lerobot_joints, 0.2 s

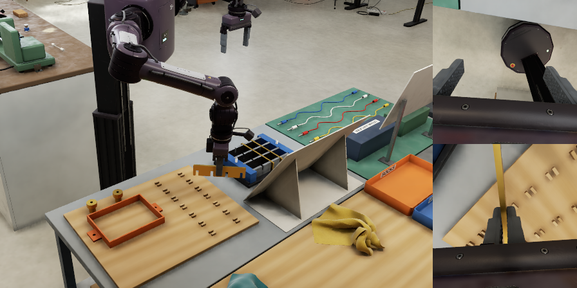R joints 95 68 -113 96 -72 0 -76, 453 -393 111, 0 0 -100, 23 -97 0, 6. L joints 142 22 -111 114 -70 43 150, 386 48 378, 0 1 -100, -51 -86 -1, 110. Torso joints 842. Base. Camera 721 -1591 962, -20 83 -52, 97 26 5
{"right_j1.pos": 94.8, "right_j2.pos": 68.0, "right_j3.pos": -112.5, "right_j4.pos": 95.6, "right_j5.pos": -71.9, "right_j6.pos": -0.2, "right_j7.pos": -76.2, "right_grip.pos": 5, "left_j1.pos": 141.7, "left_j2.pos": 21.7, "left_j3.pos": -111.2, "left_j4.pos": 114.1, "left_j5.pos": -69.8, "left_j6.pos": 42.9, "left_j7.pos": 150.4, "left_grip.pos": 100, "t1.pos": 842.2, "forward.pos": 0.0, "left.pos": 0.0, "turn_left.pos": 0.0}

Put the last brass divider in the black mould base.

{"right_j1.pos": 91.9, "right_j2.pos": 63.3, "right_j3.pos": -109.1, "right_j4.pos": 99.4, "right_j5.pos": -72.5, "right_j6.pos": -2.0, "right_j7.pos": -52.9, "right_grip.pos": 0, "left_j1.pos": 141.7, "left_j2.pos": 21.7, "left_j3.pos": -111.2, "left_j4.pos": 114.2, "left_j5.pos": -69.8, "left_j6.pos": 42.9, "left_j7.pos": 150.5, "left_grip.pos": 100, "t1.pos": 842.1, "forward.pos": 0.0, "left.pos": 0.0, "turn_left.pos": 0.0}
